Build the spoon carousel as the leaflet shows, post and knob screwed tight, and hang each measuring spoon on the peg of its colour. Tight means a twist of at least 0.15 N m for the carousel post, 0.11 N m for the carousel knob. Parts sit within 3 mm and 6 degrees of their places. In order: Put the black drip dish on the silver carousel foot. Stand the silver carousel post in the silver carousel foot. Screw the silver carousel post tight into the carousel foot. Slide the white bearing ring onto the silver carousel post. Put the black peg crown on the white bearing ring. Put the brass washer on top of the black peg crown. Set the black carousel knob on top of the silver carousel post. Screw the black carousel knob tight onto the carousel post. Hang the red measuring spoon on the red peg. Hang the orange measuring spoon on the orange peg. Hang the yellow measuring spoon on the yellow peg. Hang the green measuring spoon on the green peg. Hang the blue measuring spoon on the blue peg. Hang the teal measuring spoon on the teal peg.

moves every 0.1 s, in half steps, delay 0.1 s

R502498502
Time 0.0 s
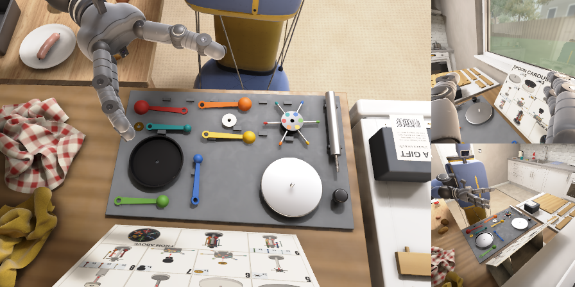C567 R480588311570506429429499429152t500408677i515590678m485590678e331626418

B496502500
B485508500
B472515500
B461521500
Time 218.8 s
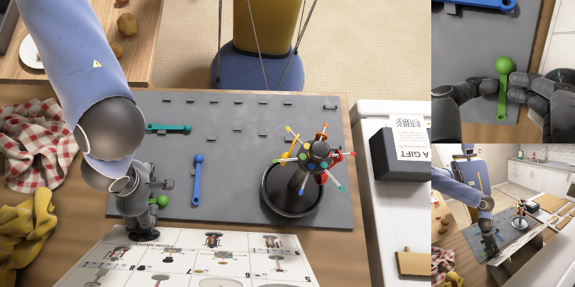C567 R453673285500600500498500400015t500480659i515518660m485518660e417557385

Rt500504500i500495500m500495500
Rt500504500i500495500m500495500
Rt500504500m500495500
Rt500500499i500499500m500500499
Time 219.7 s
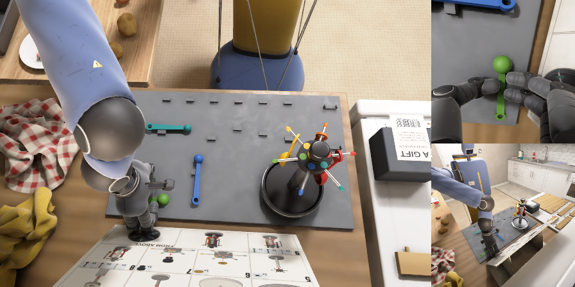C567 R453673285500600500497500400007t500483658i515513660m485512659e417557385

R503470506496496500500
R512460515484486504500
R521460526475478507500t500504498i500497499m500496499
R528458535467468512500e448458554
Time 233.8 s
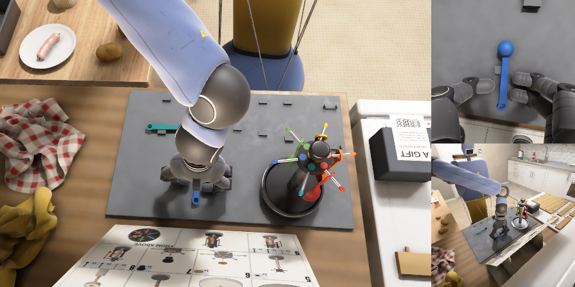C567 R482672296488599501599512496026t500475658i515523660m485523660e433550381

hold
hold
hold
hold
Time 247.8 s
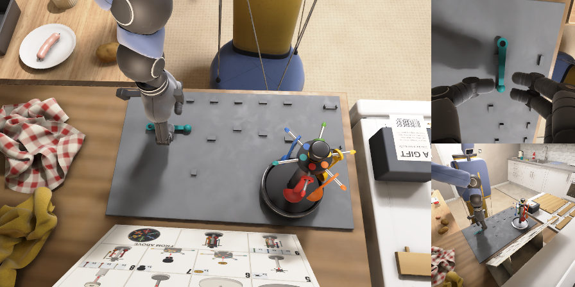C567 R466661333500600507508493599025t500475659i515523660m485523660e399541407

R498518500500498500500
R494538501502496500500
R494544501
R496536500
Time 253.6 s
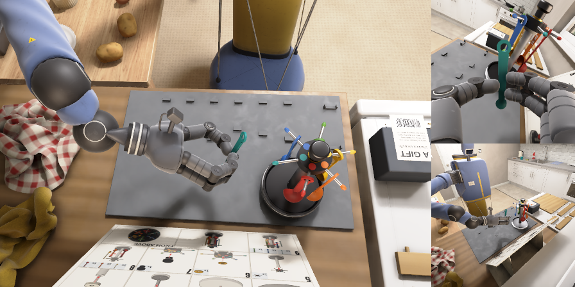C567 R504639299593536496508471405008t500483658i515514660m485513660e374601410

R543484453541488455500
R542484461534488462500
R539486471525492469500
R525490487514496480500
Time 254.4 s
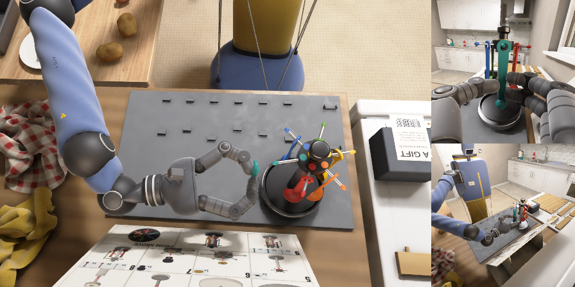C567 R514635288599500513513500401008t500483658i515514660m485513660e392628395

hold
R512498503502502500500
R523496505502502498500
R527496507500502498500
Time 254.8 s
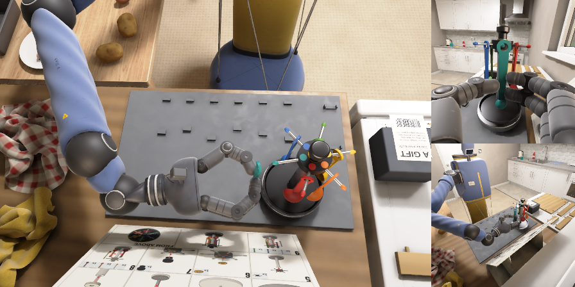C567 R516635288599500512512501401008t500483658i515514660m485513660e393629395

R527496507500502500500
R525496505
R525496505
R529498505
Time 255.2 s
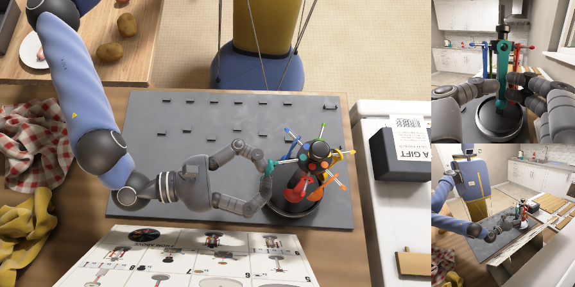C567 R521634289599499511511501401008t500483658i515514660m485513660e394632395

R531498507e509500493
R529500507e509502493
R523500505
hold
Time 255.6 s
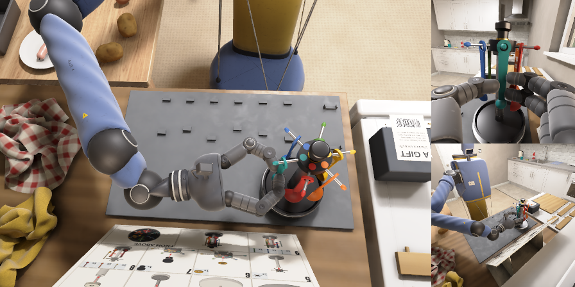C567 R527635290599499511511501401008t500483658i515514660m485513660e396633393

hold
R502496502
hold
Ri500497499m500497499
R502498502502500500500t500501500i500499500m500499500
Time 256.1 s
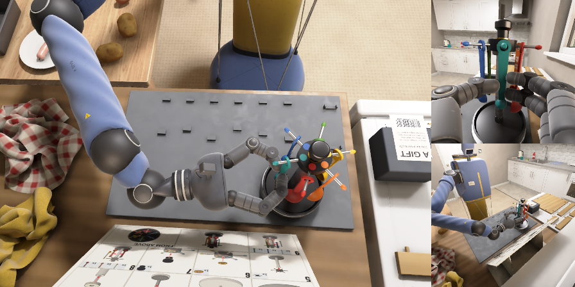C567 R527635290599499511511501401008t500483658i515514660m485513660e396633393

Rt500499500i500501500m500501500
Rt500498500i500502500m500502500
Rt500496499i500504499m500504499
Rt500496500i500505500m500505500
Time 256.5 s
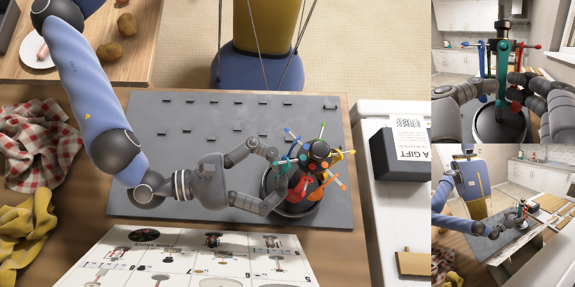C567 R527635290599499511511502401011t500482659i515515660m485515660e396634393

Rt500492500i500510500m500510500
hold
hold
hold
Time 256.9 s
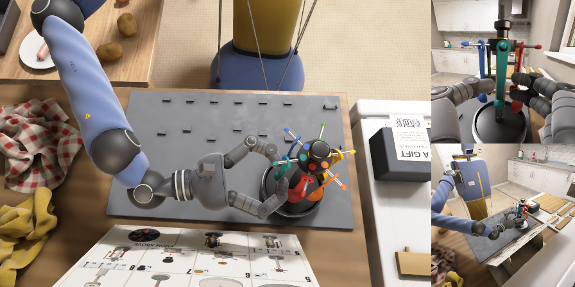C567 R527635290599499511511502401026t500474658i515523660m485523660e396634393

R498498502
R478498499
R457496497498500502500
R452490501495500509500
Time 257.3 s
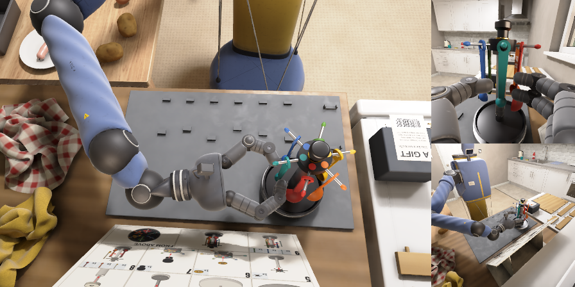C567 R525635290599499511511502401030t500473658i515526660m485525660e395633394

R459484507492500519500
R466476516488500536500e474392503
R470470524484500550500e484372500
R473468525481504559500e492378501
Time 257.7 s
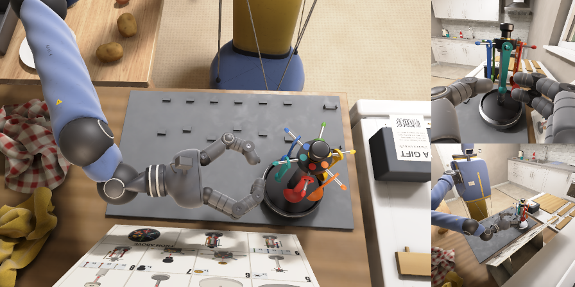C567 R514632292598518510510496401030t500473658i515526660m485525660e388613396

R475472527479506561500e494384503
R477474527477508561500e493376511
R479474527473512563500e498372516
R479476529471516562500e500384520
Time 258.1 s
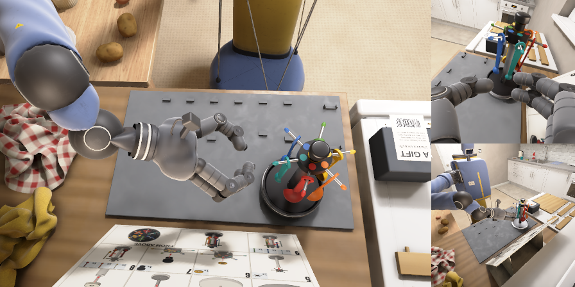C567 R509628296584554499508486401030t500473658i515526660m485525660e386595399

R479476529471518560500e502394522
R480480533468520558500e508398521
R480480535466520556500
R478480539464522554500
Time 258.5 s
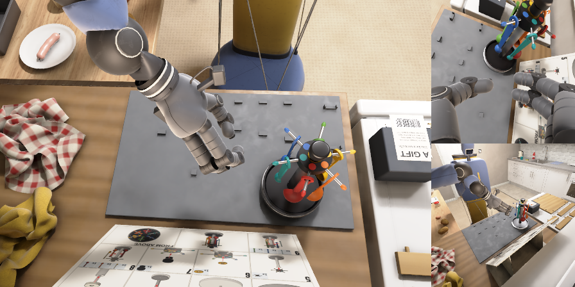C567 R502625302552581474505467406030t500473658i515526660m485525660e385571404

R477480543462522553500
R475480543465520544500e528422513
R474482539472516535500e531412521
R483488528483510524500e526430517
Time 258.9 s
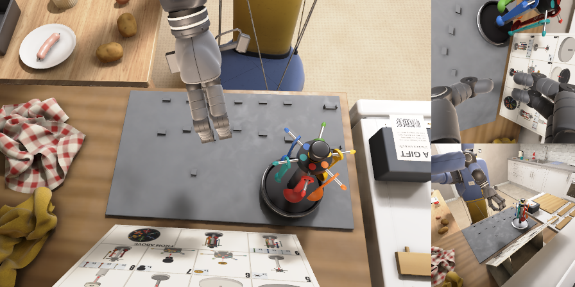C567 R495621310515583446507444417030t500473658i515526660m485525660e389553409

R497494512e515468506
hold
hold
hold
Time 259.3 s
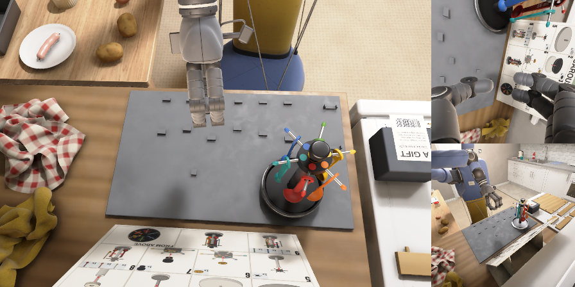C567 R492620313504579439509439422030t500473658i515526660m485525660e393544411

hold
hold
R504498504
hold
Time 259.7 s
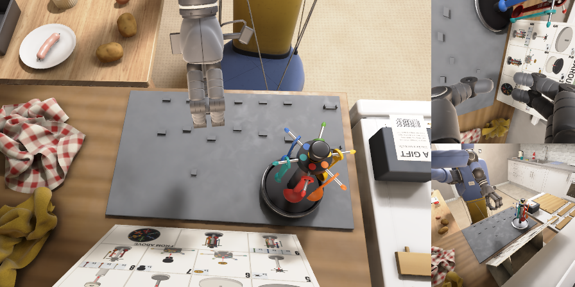C567 R492620313504579439509439421030t500473658i515526660m485525660e393543411

hold
hold
hold
hold
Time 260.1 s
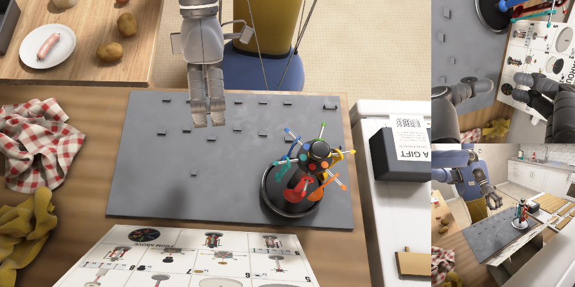C567 R492620313504579439509439421030t500473658i515526660m485525660e393543411

hold
hold
hold
hold
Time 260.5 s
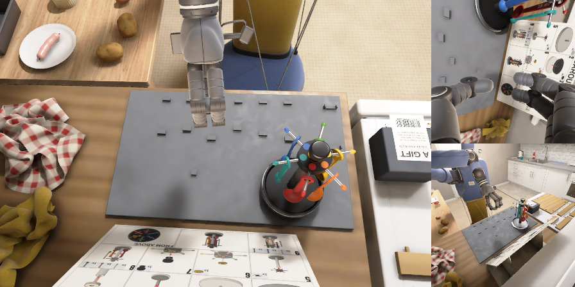C567 R492620313504579439509439421030t500473658i515526660m485525660e393543411

done
